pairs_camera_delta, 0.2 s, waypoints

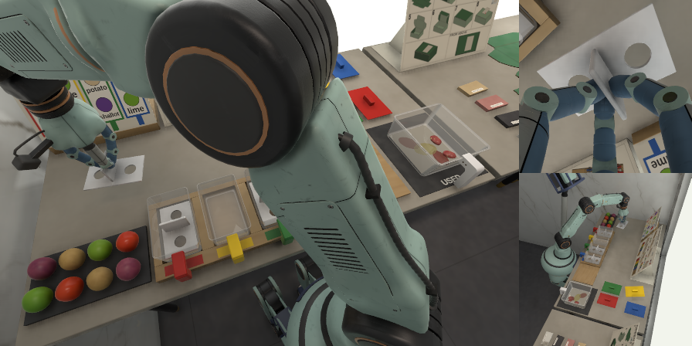R -322 -24 489, 0 54 84, -66 -64 40, 0, tips 0 -7 145, 10 6 146, -5 2 145. Base. Head -29 57. Camera 528, 0 -54 -84

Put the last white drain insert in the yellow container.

position x=+15 y=-1 z=+0 rotation rx=+0.0 ry=+3.2 rz=+4.6 grip=+36 thumb thumb_x=+0 thumb_y=+25 thumb_z=-18 index index_x=-35 index_y=-20 index_z=-32 middle middle_x=+31 middle_y=-17 middle_z=-31
